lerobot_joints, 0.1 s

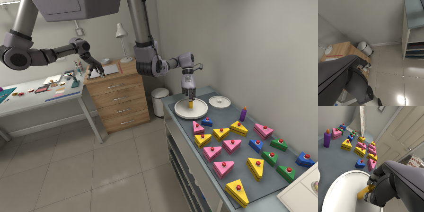R joints -1 -1 79 -18 -112 154, 275 -332 105, -1 -1 -100, -91 -42 1, 21, tips 15 27 125, 22 61 125, 5 63 126, -12 43 56, -28 40 51. L joints -46 13 135 6 -72 6, 167 304 212, -33 4 -94, -94 5 34, 96, tips 15 12 123, 26 -105 124, 5 -106 125, -16 -106 122, -40 -102 103. Torso joints 718. Base. Camera -447 -565 604, 68 44 -58, 47 -88 -11
{"right_j1.pos": -0.8, "right_j2.pos": -1.5, "right_j3.pos": 78.7, "right_j4.pos": -17.9, "right_j5.pos": -112.1, "right_j6.pos": 153.8, "right_grip.pos": 21, "right_thumb_x.pos": 15.1, "right_thumb_y.pos": 26.6, "right_thumb_z.pos": 124.6, "right_index_x.pos": 21.7, "right_index_y.pos": 60.9, "right_index_z.pos": 125.2, "right_middle_x.pos": 5.0, "right_middle_y.pos": 63.4, "right_middle_z.pos": 125.6, "right_ring_x.pos": -11.8, "right_ring_y.pos": 42.7, "right_ring_z.pos": 55.8, "right_little_x.pos": -27.7, "right_little_y.pos": 39.9, "right_little_z.pos": 51.1, "left_j1.pos": -45.9, "left_j2.pos": 12.6, "left_j3.pos": 135.3, "left_j4.pos": 5.7, "left_j5.pos": -71.6, "left_j6.pos": 5.8, "left_grip.pos": 100, "left_thumb_x.pos": 15.0, "left_thumb_y.pos": 12.0, "left_thumb_z.pos": 123.1, "left_index_x.pos": 25.9, "left_index_y.pos": -105.4, "left_index_z.pos": 124.4, "left_middle_x.pos": 5.0, "left_middle_y.pos": -106.2, "left_middle_z.pos": 125.3, "left_ring_x.pos": -16.1, "left_ring_y.pos": -106.3, "left_ring_z.pos": 121.7, "left_little_x.pos": -39.7, "left_little_y.pos": -102.0, "left_little_z.pos": 103.2, "t1.pos": 717.9, "forward.pos": 0.0, "left.pos": 0.0, "turn_left.pos": 0.0}

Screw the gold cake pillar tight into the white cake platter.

{"right_j1.pos": -0.9, "right_j2.pos": -1.5, "right_j3.pos": 78.8, "right_j4.pos": -18.1, "right_j5.pos": -111.9, "right_j6.pos": 153.5, "right_grip.pos": 26, "right_thumb_x.pos": 14.0, "right_thumb_y.pos": 23.6, "right_thumb_z.pos": 124.7, "right_index_x.pos": 21.7, "right_index_y.pos": 65.0, "right_index_z.pos": 125.2, "right_middle_x.pos": 5.0, "right_middle_y.pos": 67.5, "right_middle_z.pos": 125.6, "right_ring_x.pos": -11.6, "right_ring_y.pos": 42.4, "right_ring_z.pos": 56.1, "right_little_x.pos": -27.4, "right_little_y.pos": 39.5, "right_little_z.pos": 51.4, "left_j1.pos": -45.9, "left_j2.pos": 12.7, "left_j3.pos": 135.4, "left_j4.pos": 5.7, "left_j5.pos": -71.6, "left_j6.pos": 5.8, "left_grip.pos": 100, "left_thumb_x.pos": 15.0, "left_thumb_y.pos": 11.9, "left_thumb_z.pos": 123.1, "left_index_x.pos": 25.9, "left_index_y.pos": -105.4, "left_index_z.pos": 124.4, "left_middle_x.pos": 5.0, "left_middle_y.pos": -106.2, "left_middle_z.pos": 125.3, "left_ring_x.pos": -16.1, "left_ring_y.pos": -106.3, "left_ring_z.pos": 121.7, "left_little_x.pos": -39.7, "left_little_y.pos": -102.0, "left_little_z.pos": 103.2, "t1.pos": 717.9, "forward.pos": 0.1, "left.pos": 0.1, "turn_left.pos": 0.0}
